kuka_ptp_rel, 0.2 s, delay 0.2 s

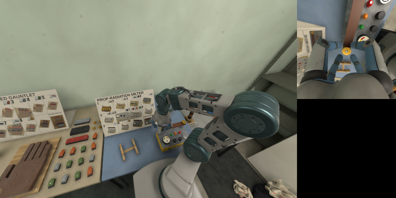R joints 56 -87 -17 137 0 60 -118, 343 -23 146, 0 0 -100, -86 51 0, 42, tips 0 -31 158, 30 0 157, 0 31 158, -31 0 158. Torso joints 591. Base. Camera 20 142 724, 71 -19 -68, -25 -97 0

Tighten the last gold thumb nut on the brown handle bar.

GRIP(30.7)
SET_thumb({thumb_x 0.0, thumb_y 6.0, thumb_z -0.1})
SET_index({index_x -5.9, index_y 0.0, index_z -0.1})
SET_middle({middle_x 0.0, middle_y -6.1, middle_z 0.0})
SET_ring({ring_x 5.9, ring_y 0.0, ring_z 0.0})
